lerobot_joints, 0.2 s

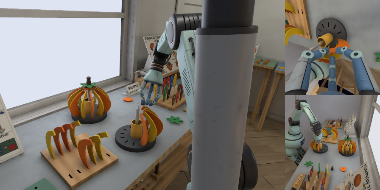R joints 46 34 76 20 86 67, 383 -307 158, -7 43 -90, -50 -80 -34, 20, tips 0 -18 147, 16 9 146, -16 9 147. Torso joints 260. Base. Camera -90 413 564, 53 -75 -40, -80 -60 8
{"j1.pos": 45.6, "j2.pos": 34.1, "j3.pos": 76.3, "j4.pos": 20.2, "j5.pos": 85.8, "j6.pos": 67.4, "grip.pos": 14, "thumb_x.pos": 0.0, "thumb_y.pos": -18.2, "thumb_z.pos": 146.6, "index_x.pos": 16.0, "index_y.pos": 8.8, "index_z.pos": 146.2, "middle_x.pos": -15.7, "middle_y.pos": 8.8, "middle_z.pos": 146.6, "t1.pos": 259.7, "forward.pos": 0.0, "left.pos": 0.0, "turn_left.pos": 0.0}

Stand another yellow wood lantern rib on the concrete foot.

{"j1.pos": 40.2, "j2.pos": 33.5, "j3.pos": 72.9, "j4.pos": 17.4, "j5.pos": 89.2, "j6.pos": 66.4, "grip.pos": 14, "thumb_x.pos": 0.0, "thumb_y.pos": -17.7, "thumb_z.pos": 147.1, "index_x.pos": 16.4, "index_y.pos": 8.9, "index_z.pos": 146.2, "middle_x.pos": -15.8, "middle_y.pos": 9.7, "middle_z.pos": 146.6, "t1.pos": 259.7, "forward.pos": 0.0, "left.pos": -0.1, "turn_left.pos": 0.0}
